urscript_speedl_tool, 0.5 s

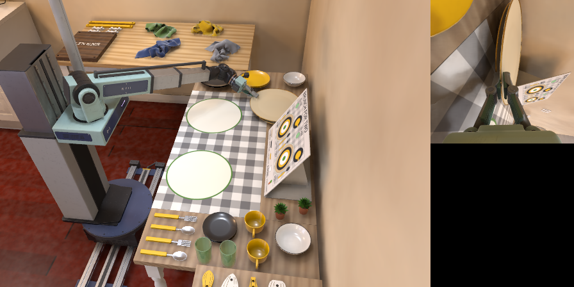R 167 1143 1590, 77 37 -52, 31 -93 -21, 3. Camera 1181, -3 68 73, 100 4 0

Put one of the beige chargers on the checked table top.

speedl(in_tool([0.000, 0.045, -0.031, -0.21, 0.00, 0.00]), a=5)
rq_move(255)
